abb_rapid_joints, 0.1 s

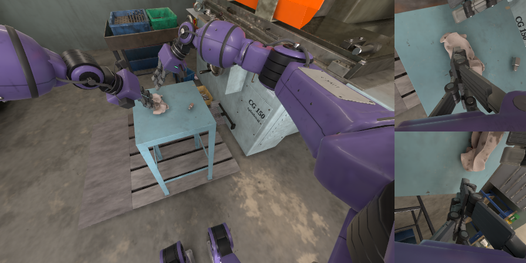R joints 104 52 -59 64 -71 60 -166, 791 -22 833, 18 65 -74, -26 75 61, 0. L joints 137 68 -113 107 -93 28 64, 673 23 828, 36 -45 -82, -21 -89 40, 0. Torso joints 285. Camera 210 -24 1200, 55 -19 -81, -33 -95 0
T_ROB_R: MoveAbsJ [103.7,52.4,-59.2,64.4,-70.6,60.3,-165.7], vmax, fine, tool0;
T_ROB_R: g_MoveTo 0.0;
T_ROB_L: MoveAbsJ [136.8,67.5,-113.2,107.4,-92.5,28.0,64.2], vmax, fine, tool0;
T_ROB_L: g_MoveTo 0.0;
Set_torso [284.7];

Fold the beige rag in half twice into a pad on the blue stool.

T_ROB_L: MoveAbsJ [136.2,67.2,-113.3,107.1,-93.1,27.7,64.5], vmax, fine, tool0;
